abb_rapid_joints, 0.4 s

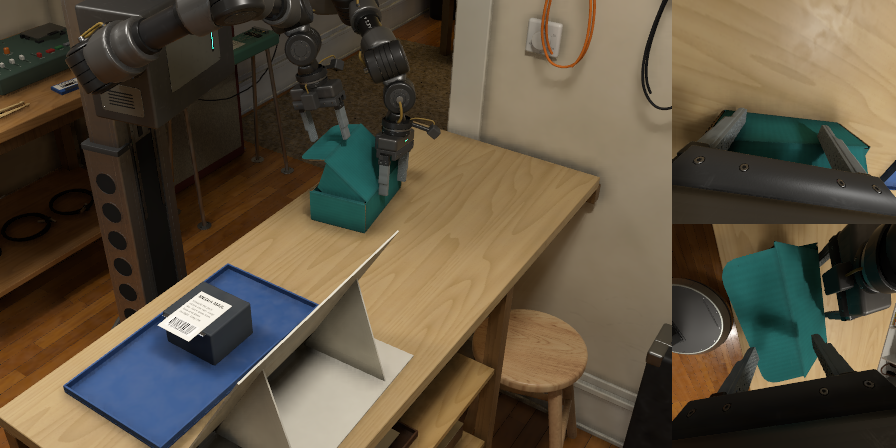R joints 121 1 -113 111 -64 6 110, 492 -30 1030, 28 -1 -96, 96 -4 28, 75. L joints 98 -2 -119 60 -56 24 -24, 633 11 912, 3 -19 -98, -4 -98 19, 100. Torso joints 735. Base. Camera 1173 -1489 1879, -34 75 -56, 91 41 -1
T_ROB_R: MoveAbsJ [121.0,1.0,-113.3,111.1,-64.2,6.1,110.4], vmax, fine, tool0;
T_ROB_R: g_MoveTo 74.5;
T_ROB_L: MoveAbsJ [98.1,-2.0,-119.4,59.9,-55.8,24.4,-23.5], vmax, fine, tool0;
T_ROB_L: g_MoveTo 100.0;
Set_torso [734.7];
Set_base [0.0,0.0,0.0];

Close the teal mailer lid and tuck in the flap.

T_ROB_R: MoveAbsJ [120.0,0.2,-114.2,112.2,-64.5,2.0,112.0], vmax, fine, tool0;
T_ROB_L: MoveAbsJ [98.1,-2.0,-119.3,60.0,-55.8,24.3,-23.5], vmax, fine, tool0;
Set_base [-0.3,0.0,0.0];
